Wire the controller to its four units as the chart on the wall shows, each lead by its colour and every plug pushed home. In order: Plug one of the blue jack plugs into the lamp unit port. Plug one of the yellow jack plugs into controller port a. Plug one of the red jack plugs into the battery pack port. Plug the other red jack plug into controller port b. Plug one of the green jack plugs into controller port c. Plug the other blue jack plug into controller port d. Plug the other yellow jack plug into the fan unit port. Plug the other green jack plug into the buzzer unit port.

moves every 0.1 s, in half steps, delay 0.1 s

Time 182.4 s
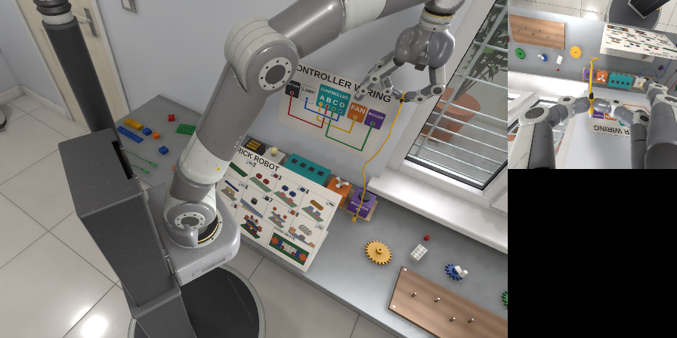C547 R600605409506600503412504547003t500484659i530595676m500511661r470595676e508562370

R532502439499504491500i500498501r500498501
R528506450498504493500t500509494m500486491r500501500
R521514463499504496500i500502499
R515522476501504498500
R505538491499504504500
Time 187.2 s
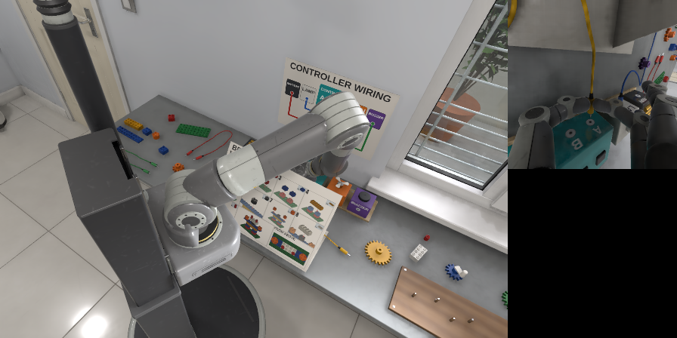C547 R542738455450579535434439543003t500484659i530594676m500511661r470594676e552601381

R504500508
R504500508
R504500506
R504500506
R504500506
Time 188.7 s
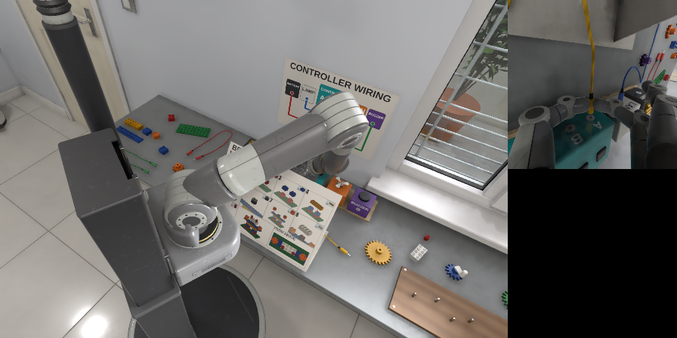C547 R543738457450579535434439543003t500484659i530594676m500511661r470594676e552602382

R505500510t500516489m500476484
R506500513t500517488m500474482
R506500513t500518487m500473481
R508500513
R509500516
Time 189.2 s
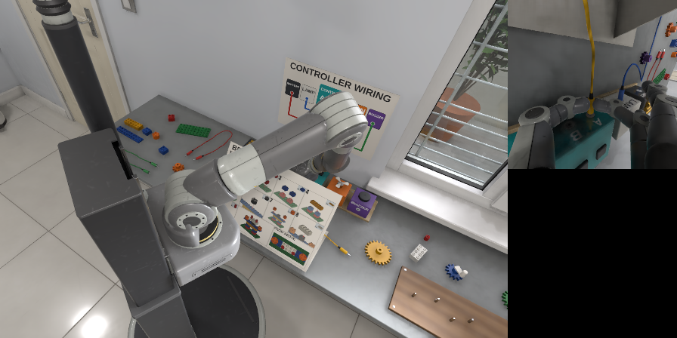C547 R544738459450579535434439543003t500484659i530594676m500511660r470595676e552603383

R509500516
R507500511
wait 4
R506500508
R504500506
R503500503
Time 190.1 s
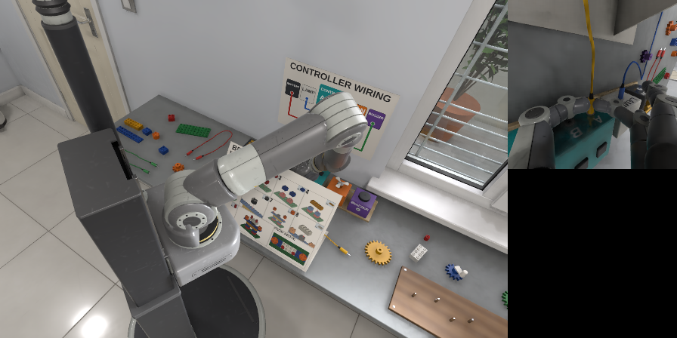C547 R545738460450579535434439543003t500484659i530594676m500511660r470595676e552604384

R501500503
R500500500
hold
R500502500502500501500
Rt500515490i500499501m500477485r500498501e499498504
Ri500499500m500478485r500498500
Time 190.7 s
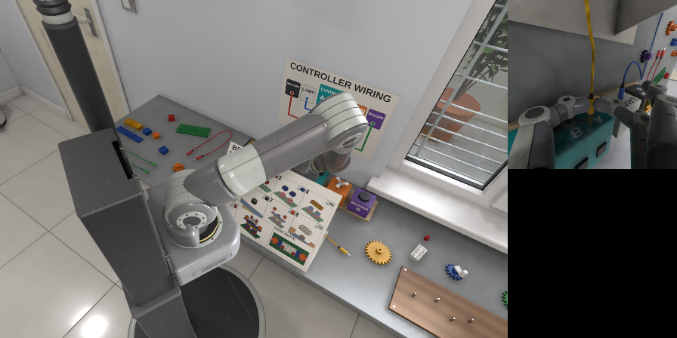C547 R545738460450579536434439543003t500484659i530594676m500511661r470595676e552604383

Rt500517489m500475483r500499500
Rt500513491i500501500m500480487
R500500500499500502500t500505497i500501500m500492496r500501500
R500500500501500503500t500499500m500501500
Rt500498500m500502500
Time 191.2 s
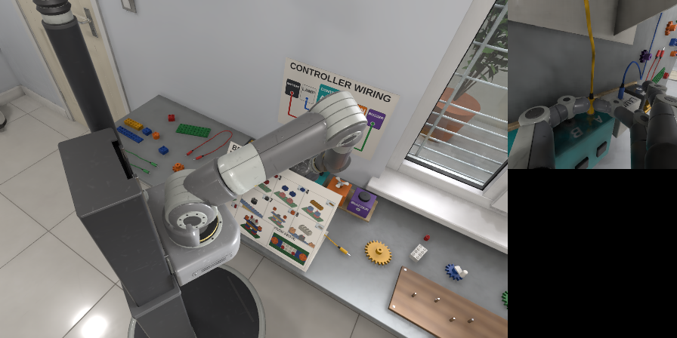C547 R545738460449579535434438543003t500484659i530594677m500511661r470594677e552603384

R498500499501500503500t500496500m500504500
Rt500495500m500504500
R500500500t500490500i500515492m500510500r500515492
R503498499t500493500i500520489r500520489
R502494494t500496499i500520488r500520488
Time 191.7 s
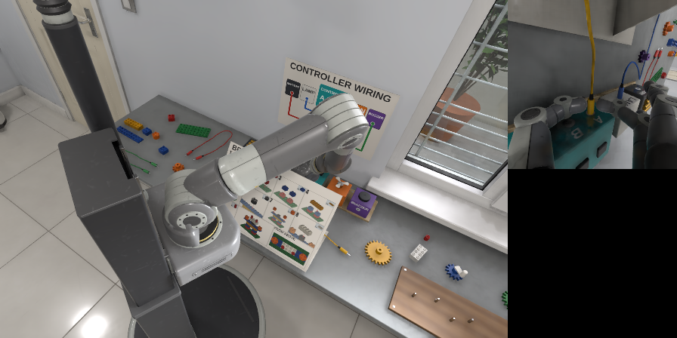C547 R545738460448578536435437542017t500477659i530601673m500518661r470601673e553604383

R504486489t500500499i500516489r500516489
R505478485501502498500i500512491r500512491
R506472483497510497500i500508493m500500499r500508493
R505464485496518494500
R498458493493532491500i500503497r500503497
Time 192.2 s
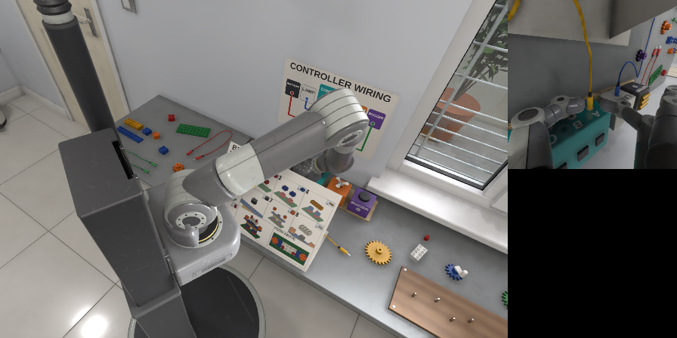C547 R546733456452579538436439547023t500476657i530622660m500522660r470621660e550599380

R486456504487546489500r500505496
R471456517482560485500
R463460527480566484500
R462472525482556490500i500505496r500501499
R464482523486542493500
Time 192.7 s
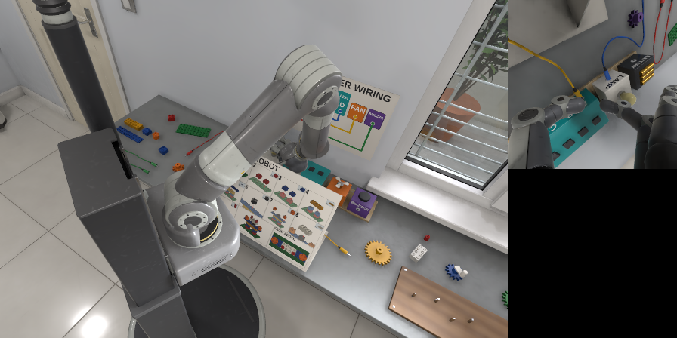C547 R541722459483589542462454581023t500476658i530622660m500522660r470625657e531578382

R469486523487536495500i500502498
R468486525487534495500e426472548
R467490520486532497500e432480544
R471492517488528498500
R473494518490526499500
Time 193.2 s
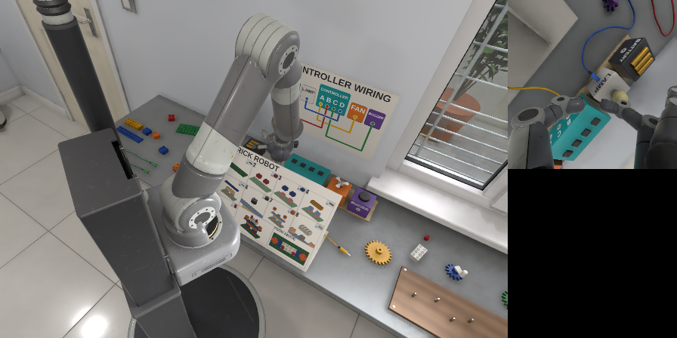C547 R533718465499594534491466594023t500476658i530625657m500522660r470625657e512569394

R471494517490526499500e439490540
R471494515490526499500e441494534
R469494515489528500500e437496535
R464496519489530502500e436500537
R461496520489532502500e441504534
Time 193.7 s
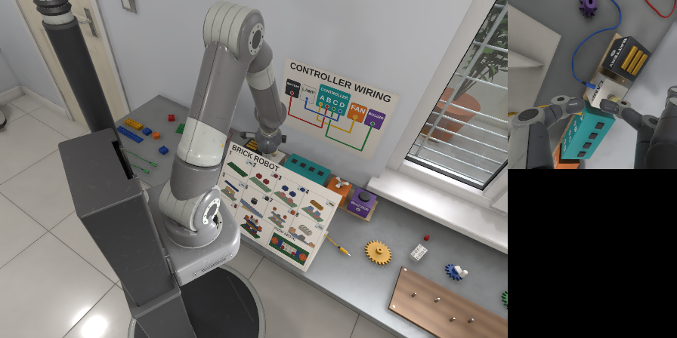C547 R524717469506597524516475596023t500476658i530625657m500522660r470625657e495567404

R462498518487532502500e447506530
R459498520486534504500e451508530
R447500524485544505500e449512535
R436500531485552507500
R424502535486562510500
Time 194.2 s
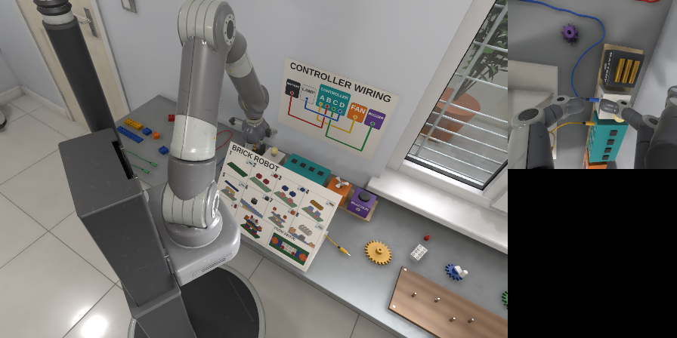C547 R511716474508599509551488585023t500476658i530625657m500522660r470625657e480569413

R412506539487572512500
R405510536492580510500
R401514533495588507500
R401516529499590504500
R405520530502590501500
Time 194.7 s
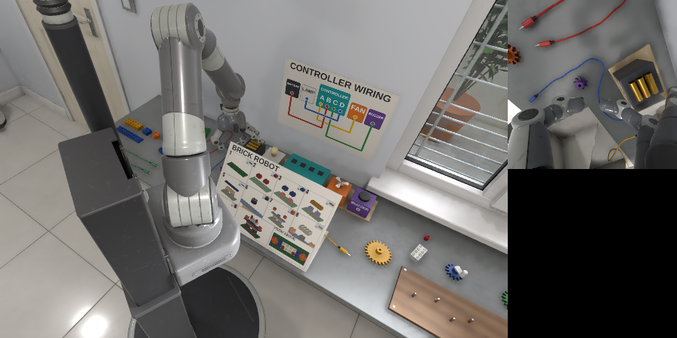C547 R486719484501600498596500528023t500476658i530625657m500522660r470625657e463575423

R407526529502590501500
R410528528502592501500e412538514
R420530523502590501500
R428530517503588499500
R444530514501580498500
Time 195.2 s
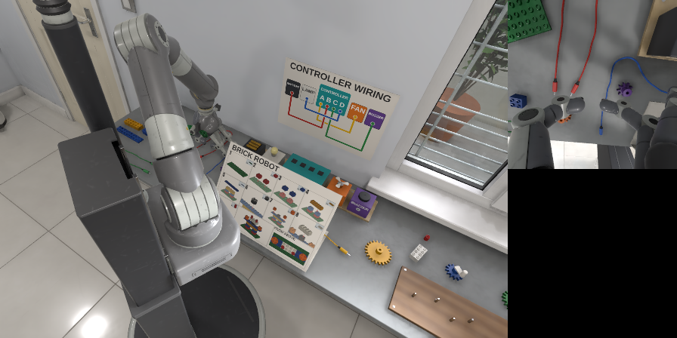C547 R459727492499600499578500437023t500476658i530625657m500522660r470625657e436587427

R457528513500566500500
R474522508502548501500
R486512504502530501500
R494504500502516501500
R497502501
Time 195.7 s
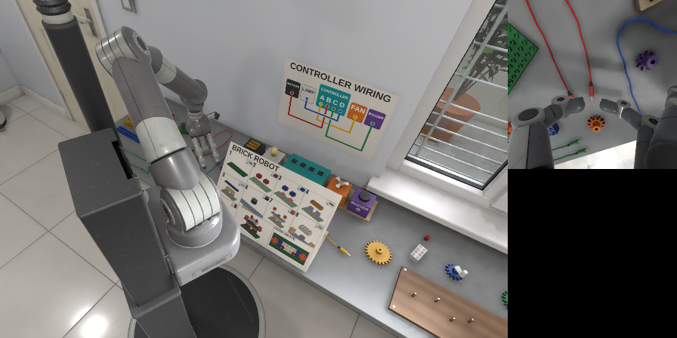C547 R452732494499600500546500411023t500476658i530625657m500522660r470625657e427593428

R500500500500500500500
hold
hold
R501512498
R501524498
R501536498
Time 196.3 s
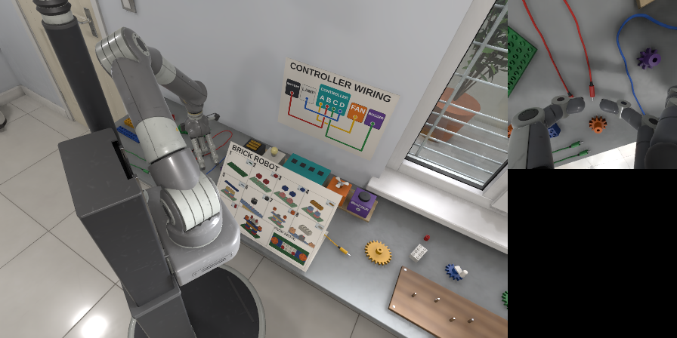C547 R452734494499600500545500411023t500476658i530625657m500522660r470625657e427594429

R503542499
R503538499
R500532500
R500526500
R501526498500500500500
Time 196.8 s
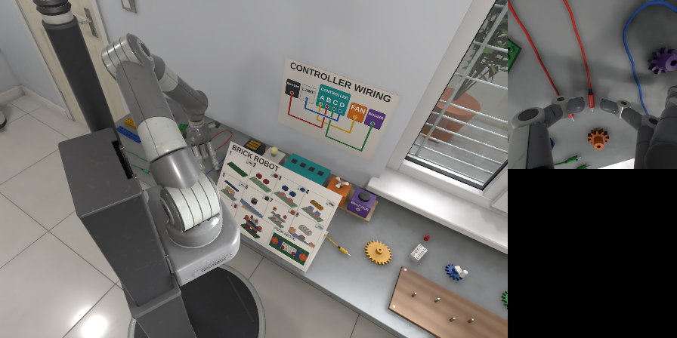C547 R452744494499600499546500411023t500476658i530625657m500522660r470625657e427600433

R502520501
R502514501
hold
hold
hold
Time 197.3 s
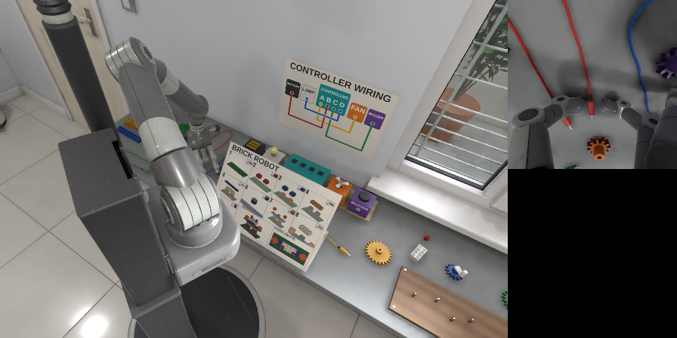C547 R452748494499600499546500411023t500476658i530625657m500522660r470625657e427603436

R500500500t500505500m500495500
hold
hold
Rt500503500m500495500
Rt500503500m500495500
Rt500503500
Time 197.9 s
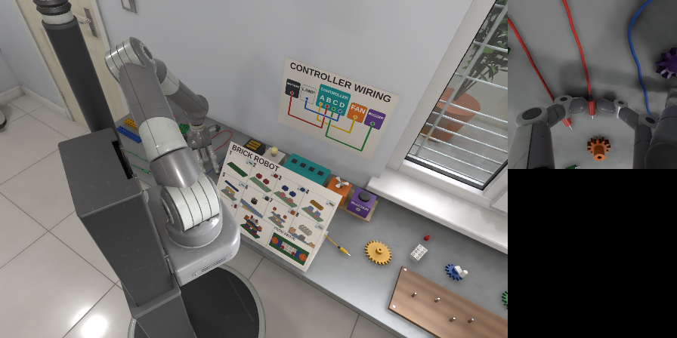C547 R452748494499600499546500411013t500480658i530625657m500517660r470625657e427603436

Rt500504500m500495500
Rt500499500m500499500
Rt500505497i500497503m500490495r500497503
Rt500511493i500493506m500481488r500493506
Rt500516489i500493506m500475482r500493506
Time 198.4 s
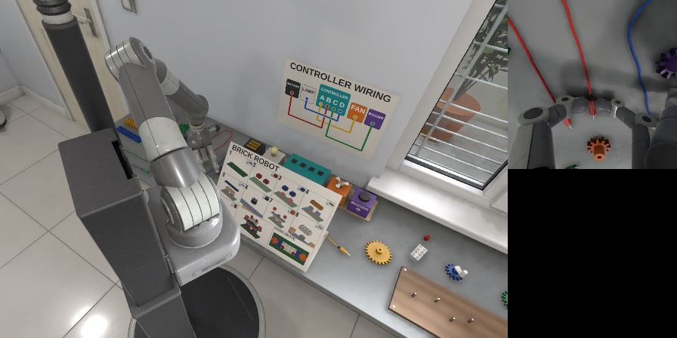C547 R452748494499600499546500411007t500482658i530624657m500512660r470624657e427603436

Rt500516490i500492506m500476483r500492506
R500498500t500516491i500492506r500492506
R500492500i500492506r500492506
R497486501t500516491i500492506m500475483r500492506
R500480500t500516490i500492505r500492505
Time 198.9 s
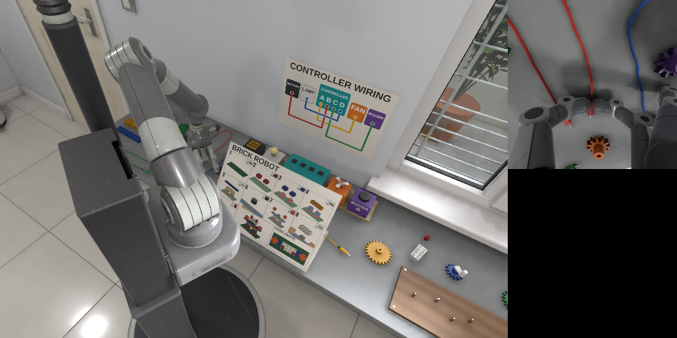C547 R452747494499600499546499411003t500485657i530614665m500511659r470615665e427603435

R500472500i500492505m500474482r500492505
R500464500t500517490i500493504r500492505
R500464500i500493504r500492505
R500468500
R500476500i500495502r500496502
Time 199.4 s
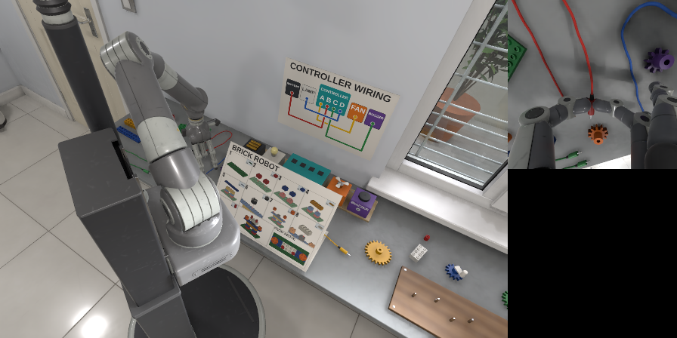C547 R452739494499600500546500411002t500485657i530603673m500511660r470603673e427597432

hold
Ri500496501m500473481
Ri500496502r500498501
hold
R500498500500494500500
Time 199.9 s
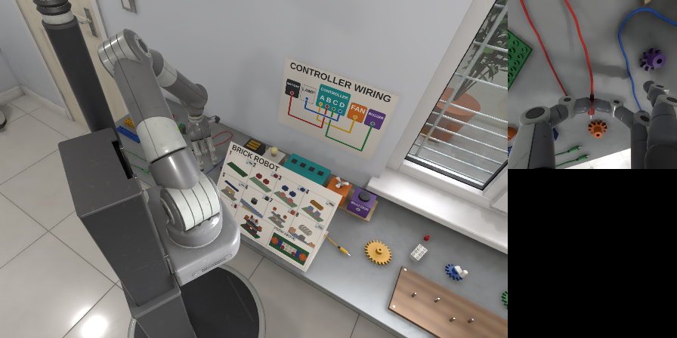C547 R452736494499600499546500411002t500486658i530596676m500511660r470599675e427596430

R502496501500486500500
R504492499500472500500
R505486498500454500500
R510480495500436500500
R515476493500420500500
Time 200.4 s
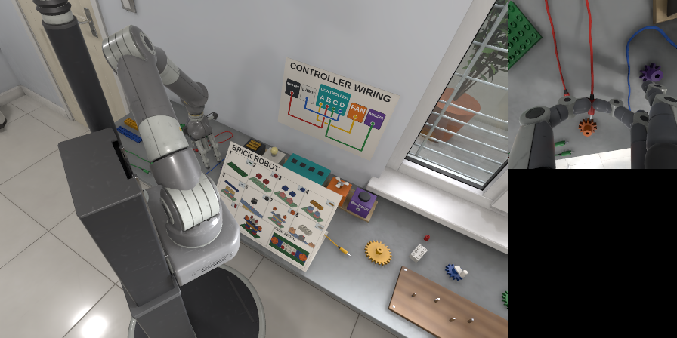C547 R453734494499600499569500428002t500486658i530594677m500511660r470598676e430593430

R522474491500412500500
R527474490500410500500
R530476487497410501500
R532480486498410499500
R536484487501410498500
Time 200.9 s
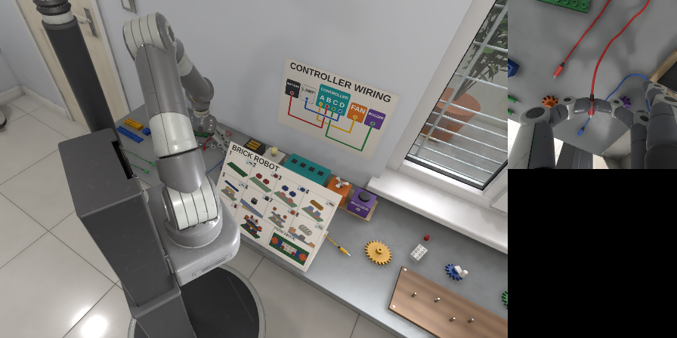C547 R460727490500600499600500504002t500486658i530594677m500511660r470598676e445584428

R538486484501410498500e546478489
R540488482502410494500
R540492482505412491500
R542494483509414493500
R544500484511414493500
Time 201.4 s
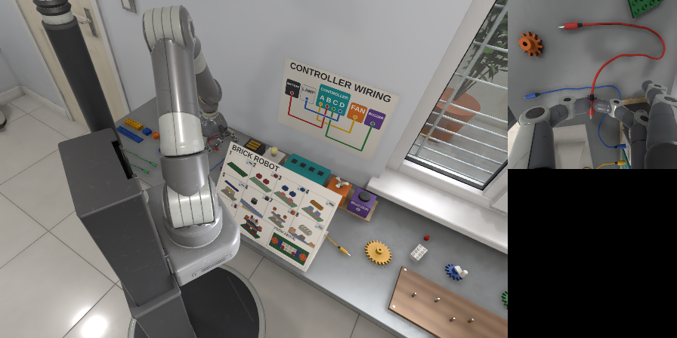C547 R472724486505600504562494578002t500486658i530594677m500511660r470598676e458577424

R542502483513420494500
R537504485511428498500
R534504487511434500500e573490485
R534506487510440501500e573496485
R532508486510444501500e577502487
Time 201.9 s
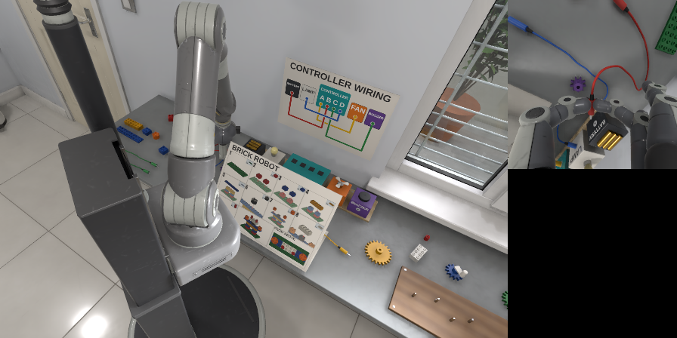C547 R483725483500598518495482598002t500486658i530594677m500511660r470598676e476572420

R532510488509446503500e584506485
R529510489509446505500e590512485
R527512488509446505500e593518484
R529512491508446507500e593522484
R531518490508446507500e597532483
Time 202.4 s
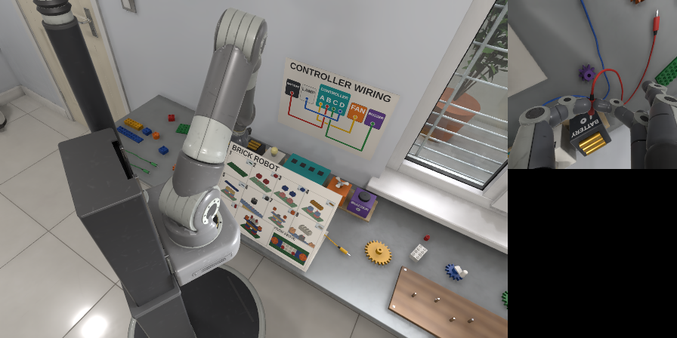C547 R491728480486596523447473581002t500486658i530594677m500511660r470598676e498575416

R537526490507446509500e603544483
R537530492506456508500
R534532495502470505500
R523530500501484503500
R515526505
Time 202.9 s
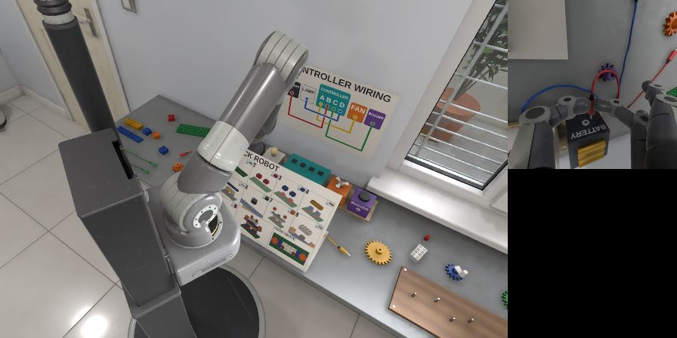C547 R499735478472594519422466552002t500485658i530594677m500511660r470598676e521585413

R510518508
R504512506500500500500
R502506505
R502502505
R503500503
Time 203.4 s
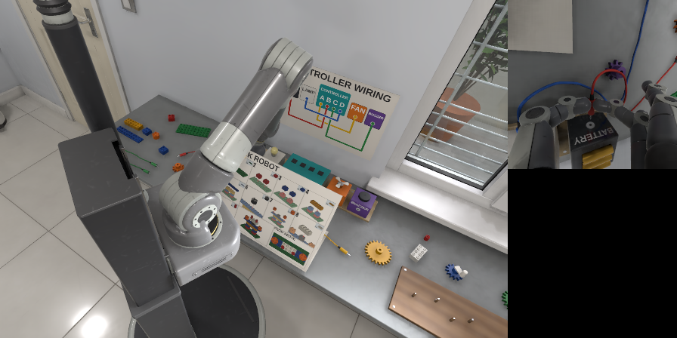C547 R501739480472594519421466551002t500486658i530594677m500511660r470598676e525590415

hold
hold
hold
R501496498
R503494499
R504496501
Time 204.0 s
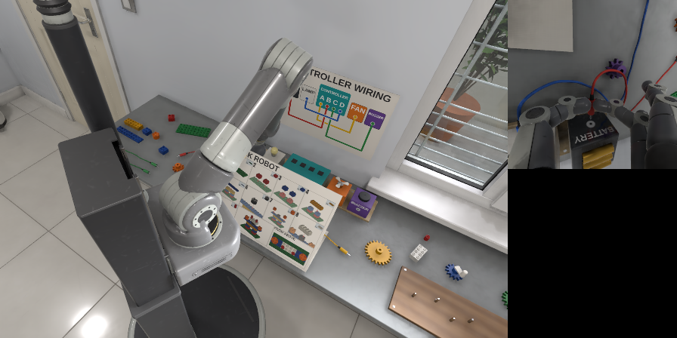C547 R502739480472594519421466552002t500486658i530594677m500511660r470598676e525590415

R505498504
R504500506
R502500505
R502500505
R504500506
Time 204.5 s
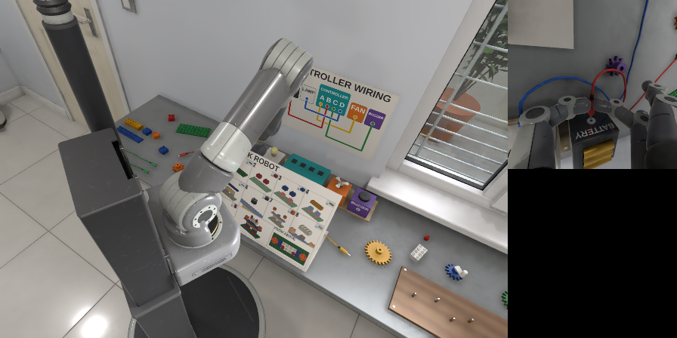C547 R503738481472594519421466552002t500485658i530594677m500511660r470598676e525590415

hold
R501500503
hold
hold
hold
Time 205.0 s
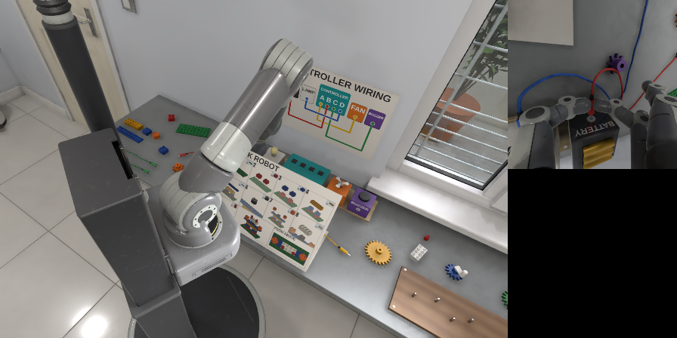C547 R503739482472594519421466552002t500486658i530594677m500511660r470598676e525590415

hold
R498498499
hold
R499500502
hold
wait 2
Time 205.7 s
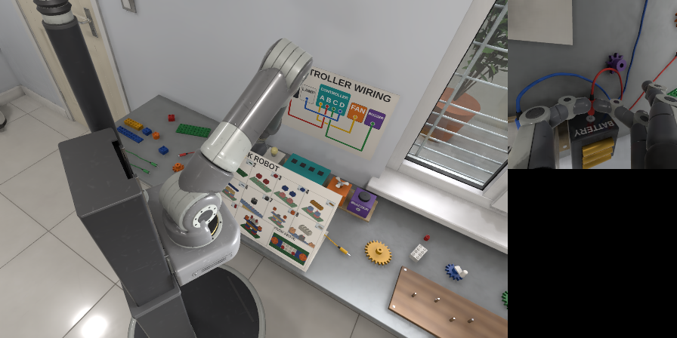C547 R503738483472594519421466552002t500485658i530594677m500511660r470598676e525590416

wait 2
R502500501
R503498503
R506498508
R509500512
R511500512
R511500512
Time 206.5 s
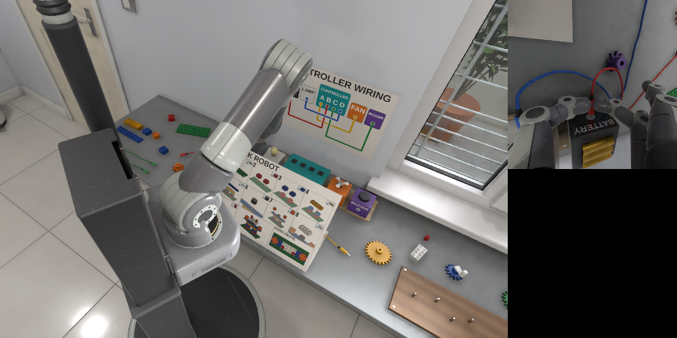C547 R504738484471594519421466552002t500486658i530594677m500511660r470598676e525591416

R511500512
R511500512
hold
hold
hold
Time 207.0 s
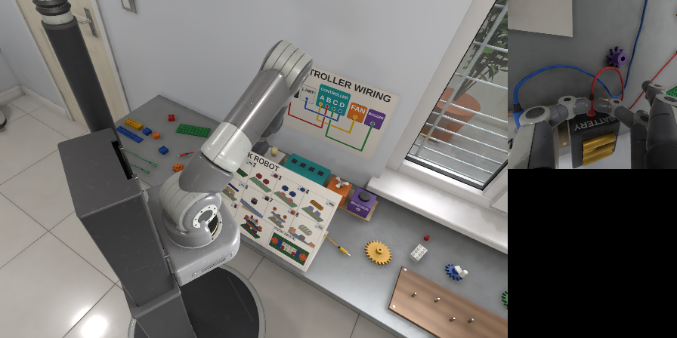C547 R505739485471594519421466552002t500486658i530594677m500511660r470598676e525592417

hold
hold
R507498509
hold
R509498512
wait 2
R507500511
R506500508
R503500503
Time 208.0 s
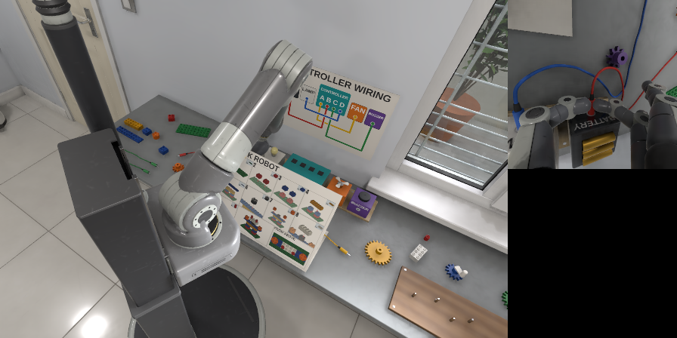C547 R505738485471594519422466552002t500486658i530594677m500511660r470598676e525592417

R502500501
R499500497
R499500496
hold
hold
R498500495501500503500t500508495m500485492
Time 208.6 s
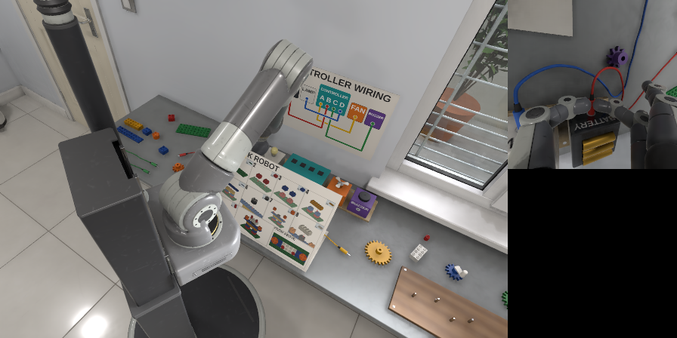C547 R505738485472594519421466551002t500486658i530594677m500511660r470598676e525591416

R497500497503500503500t500499500m500499500
Rt500498500m500501500
Rt500497500m500503500
R499500497t500496500m500504500
Rt500492501i500509496m500509500r500508496
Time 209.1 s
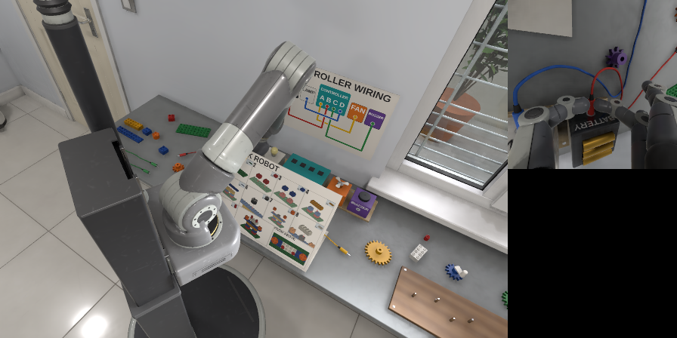C547 R505738485471593521422464551006t500483658i530594677m500512660r470598676e527592415

R501498498t500491500i500517491m500509500r500516491
R501494496t500495500i500521487m500506500r500520487
R503486492i500519487r500516489
R504476489i500513490r500510492
R500468487498508499500i500509493r500508493
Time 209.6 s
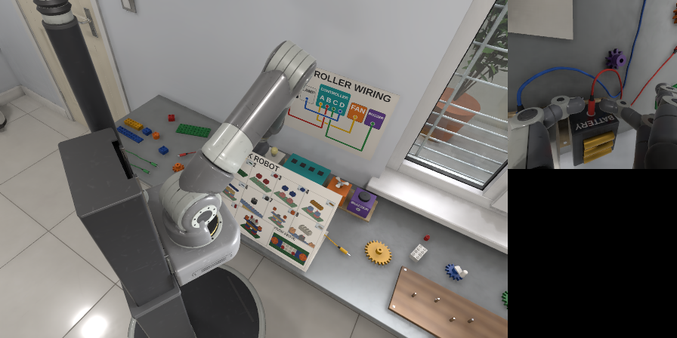C547 R505736483470593521422464551023t500476658i530618663m500521661r470617663e526589413

R496462486497520497500
R489462488496536494500i500503497r500503497
R480466491492550493500r500504496
R473476499490556492500i500501499
R469484504490556492500e406466520
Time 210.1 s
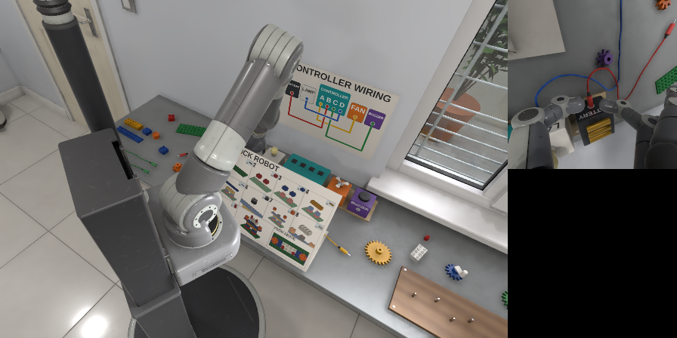C547 R503727480480595524437469571023t500475658i530624658m500522661r470621660e514579410

R468488506489554494500r500505496e410474521
R466490507489554496500e411482524
R461492509489554496500r500503497e413488524
R458494511489556496500e415494523
R454496511488558498500e422502521
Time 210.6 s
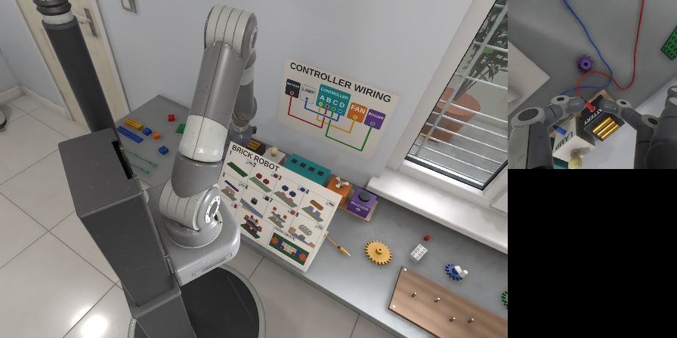C547 R494724482496598521481479596023t500476658i530625657m500522661r470625657e490572416

R450498514485560499500e428508523
R445500517485566501500
R436500520484574503500
R427500521487580506500
R423502520489584507500
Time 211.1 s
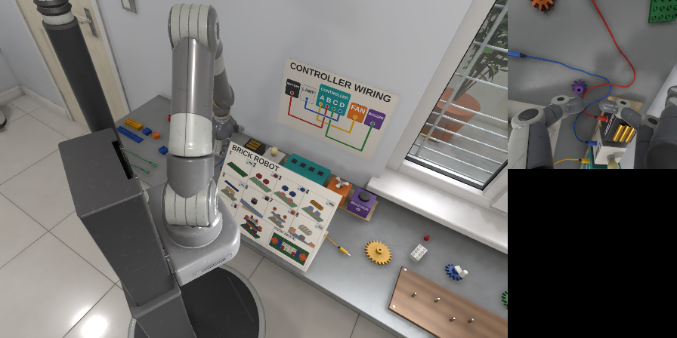C547 R480724485504600507542492591023t500476658i530625657m500522661r470625657e470575423

R424506518492586506500
R424508518497586503500
R423510520499588502500
R425510520502588501500
R430512518500590500500
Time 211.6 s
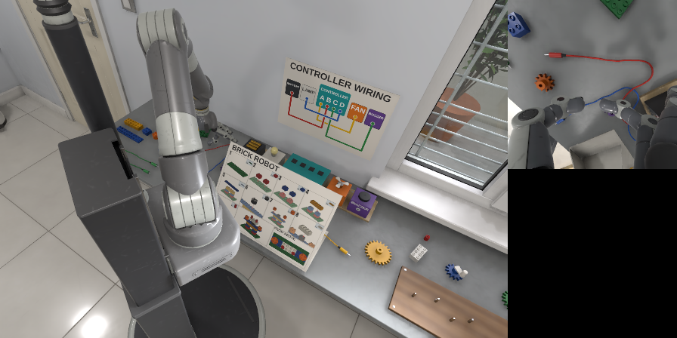C547 R458725490501600499595500530023t500476658i530625657m500522661r470625656e451581427

R435512517500590500500
R439512517502588501500
R446516515502588501500
R456518510500582500500
R468516508500570500500
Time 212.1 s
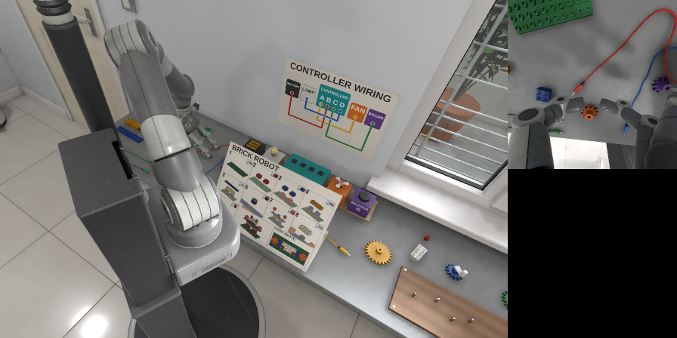C547 R439729495499600499585500447023t500476658i530625657m500522661r470625656e432589427

R477512505503554499500
R486508504502536501500
R493504502500520500500
hold
hold
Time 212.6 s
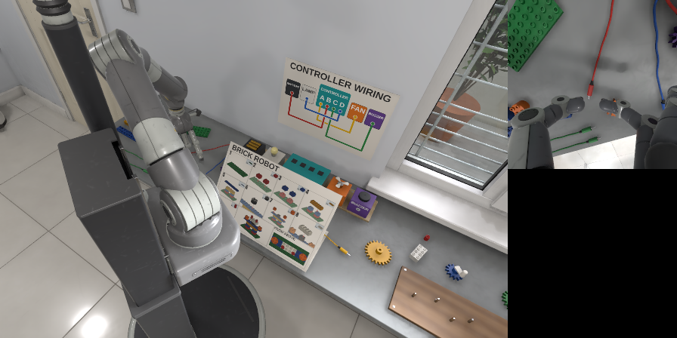C547 R433732497499600499552500415023t500476658i530625657m500522661r470625656e423595426

hold
R502512501500496500500m500501500
R502524501500494500500t500499500
R500538500500490500500
R499544502501488503500
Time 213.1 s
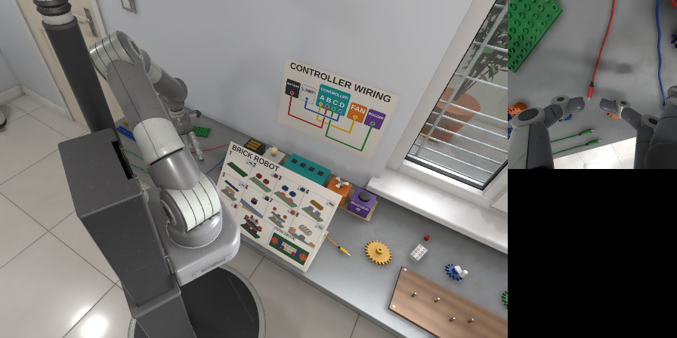C547 R434734497499600499554500416023t500475658i530625657m500522661r470625656e423596427

R500540500502492501500
R501532498500496500500
R499528497
R500526500
R499518502
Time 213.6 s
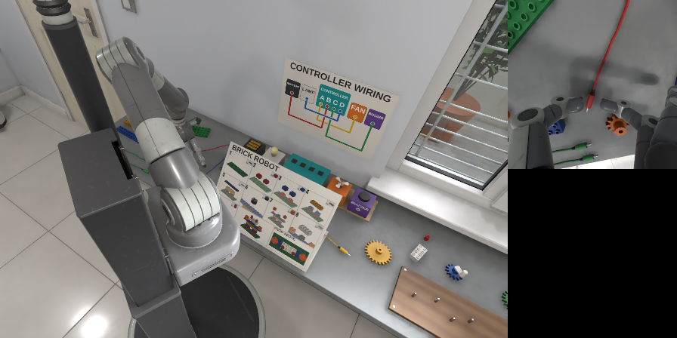C547 R433745497499600499559500419024t500475658i530625657m500522661r470625656e423602432

R500512500
hold
hold
R500500500m500501500
Rt500506500m500495500
hold
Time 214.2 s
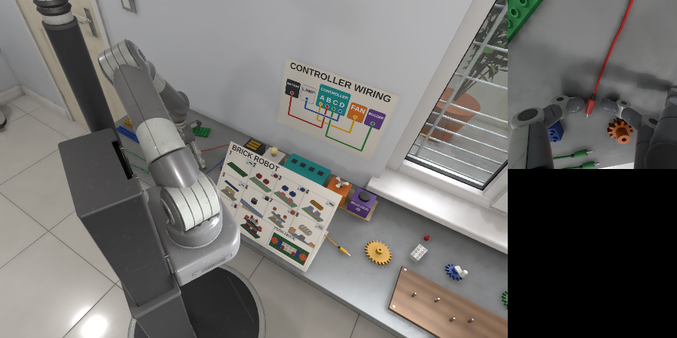C547 R433748497499600499559500419024t500475658i530625657m500522660r470625656e423604434

R500496500m500495500
R500490500t500504500m500495500
R498484499t500503500m500495500
R498478499t500503500m500495500
R500474500t500504500m500495500
